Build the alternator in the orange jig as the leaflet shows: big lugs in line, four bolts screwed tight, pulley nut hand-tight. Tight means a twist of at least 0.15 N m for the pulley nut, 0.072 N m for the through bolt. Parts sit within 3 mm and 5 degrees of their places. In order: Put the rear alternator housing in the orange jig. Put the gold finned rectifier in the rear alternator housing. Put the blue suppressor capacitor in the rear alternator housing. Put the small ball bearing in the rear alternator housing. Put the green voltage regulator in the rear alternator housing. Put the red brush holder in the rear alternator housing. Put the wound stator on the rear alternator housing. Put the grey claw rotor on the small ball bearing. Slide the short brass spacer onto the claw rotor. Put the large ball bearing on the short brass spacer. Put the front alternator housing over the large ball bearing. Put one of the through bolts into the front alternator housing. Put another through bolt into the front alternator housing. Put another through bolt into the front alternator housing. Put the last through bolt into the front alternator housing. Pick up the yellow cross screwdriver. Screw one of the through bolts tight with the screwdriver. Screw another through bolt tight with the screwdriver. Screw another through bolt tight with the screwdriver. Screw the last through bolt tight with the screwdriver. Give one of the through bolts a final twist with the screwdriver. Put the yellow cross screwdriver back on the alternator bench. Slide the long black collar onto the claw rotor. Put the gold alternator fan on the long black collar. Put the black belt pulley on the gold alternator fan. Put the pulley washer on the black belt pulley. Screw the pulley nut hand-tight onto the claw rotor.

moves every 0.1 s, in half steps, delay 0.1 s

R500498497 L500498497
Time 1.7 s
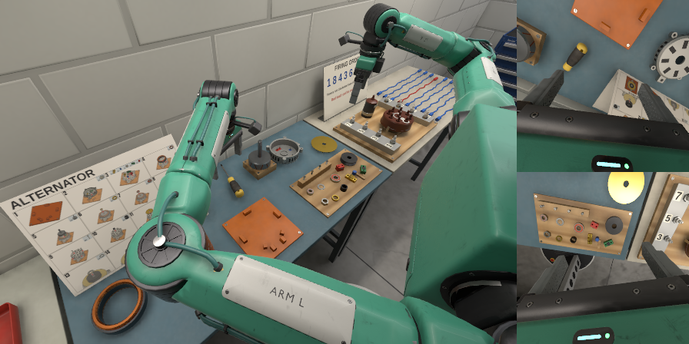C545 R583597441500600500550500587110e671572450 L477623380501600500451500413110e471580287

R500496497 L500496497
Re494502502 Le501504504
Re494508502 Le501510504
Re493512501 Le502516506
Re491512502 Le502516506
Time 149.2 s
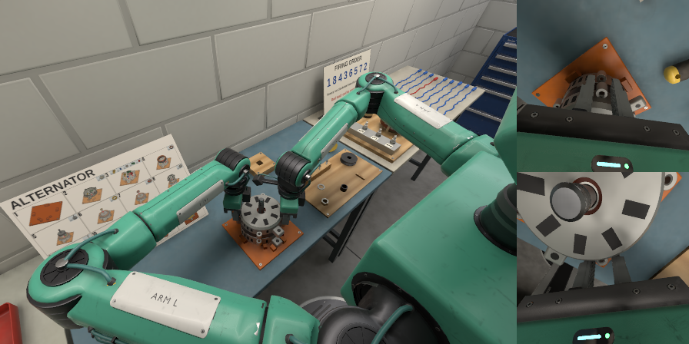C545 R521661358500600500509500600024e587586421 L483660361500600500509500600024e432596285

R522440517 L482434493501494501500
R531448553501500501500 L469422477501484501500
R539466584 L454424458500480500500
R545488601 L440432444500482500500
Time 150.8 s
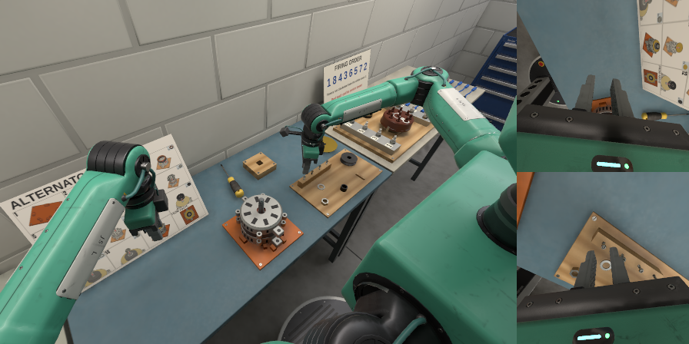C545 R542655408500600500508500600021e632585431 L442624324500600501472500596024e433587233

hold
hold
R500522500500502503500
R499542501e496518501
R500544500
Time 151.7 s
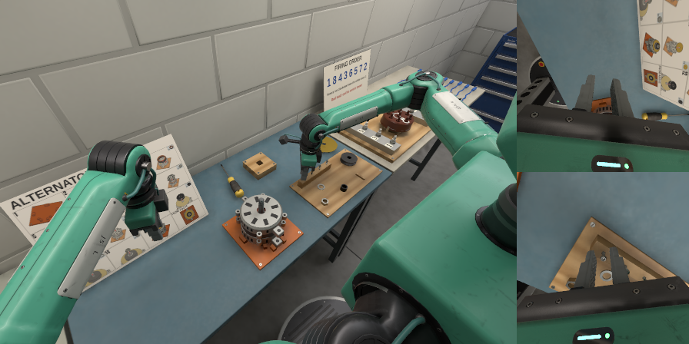C545 R542664408499600500509500600021e631589432 L442624324500600500472500596024e433587233

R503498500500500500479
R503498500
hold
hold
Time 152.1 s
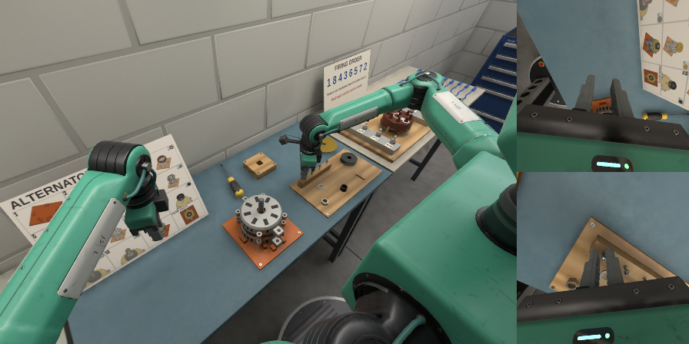C545 R542664408499600500509500600008e631589432 L442624324500600500472500596024e433587233

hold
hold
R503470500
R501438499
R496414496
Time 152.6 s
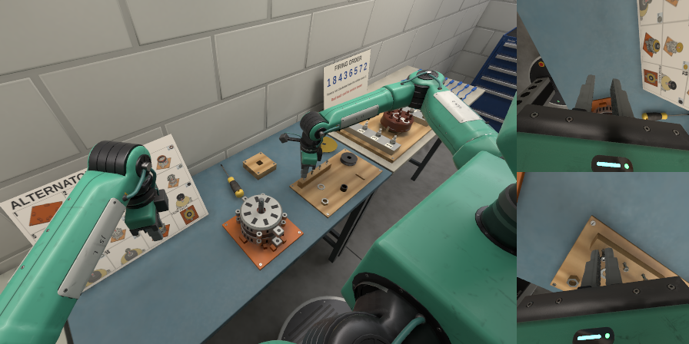C545 R542660408499600500509500600008e631588432 L442624324500600500472500596024e433587233

R490404490
R469408474e463450494
R444420456
R425442442
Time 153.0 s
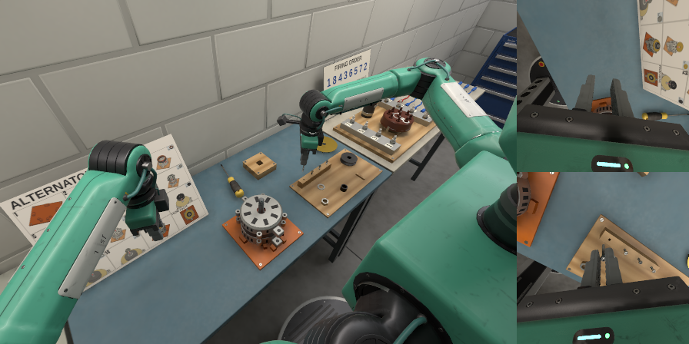C545 R537641404499600500509500600008e629579431 L442624324500600500472500596024e433587233

R417462433
R411478427e392484477
R412488429e390488469
R411496427e395494465
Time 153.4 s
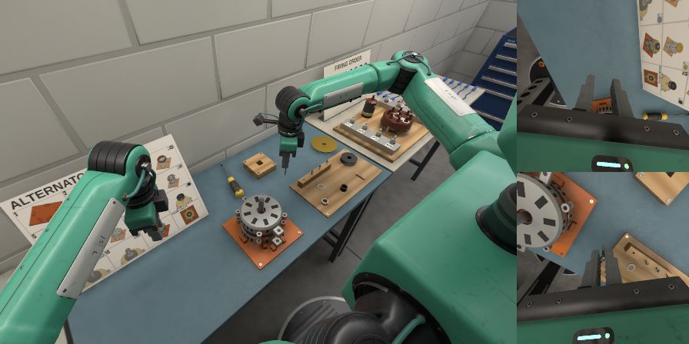C545 R516633388500600500509500600008e602572425 L442624324500600500472500596024e433586233

R411500427499498501500e393502458
R411502427e396506453
R411504427e398508446
R414508430e406510443
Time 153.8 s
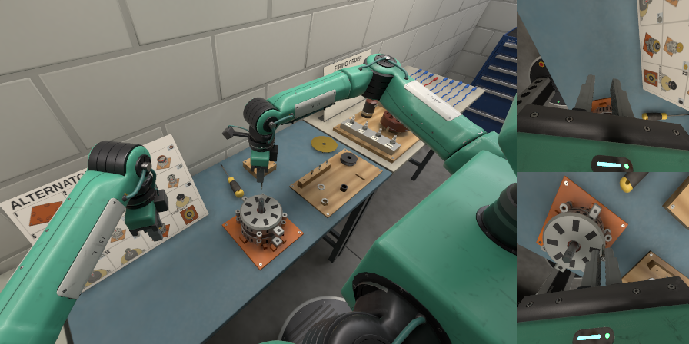C545 R498634374500600500508500600008e585572418 L442624324500600500472500596024e433586233

R421514438
R442520454
R465524472
R489516488
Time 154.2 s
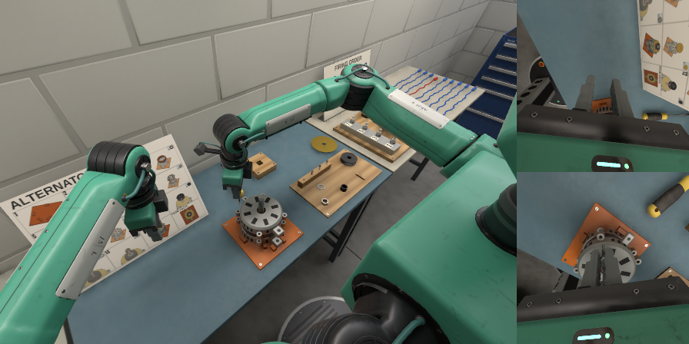C545 R483638362500600500509500600008e567575406 L442624324500600500472500596024e433586233

hold
hold
R503498500
R501500499
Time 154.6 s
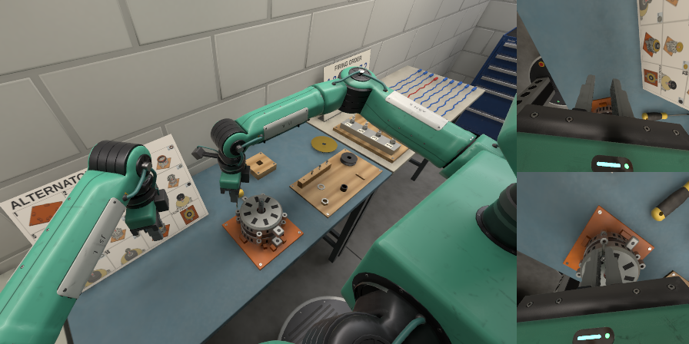C545 R482639361499600500509500600008e566576405 L442624324500600500472500596024e433586233

R503514500501498499500
R504528502502498496500
R504528502
R504520499
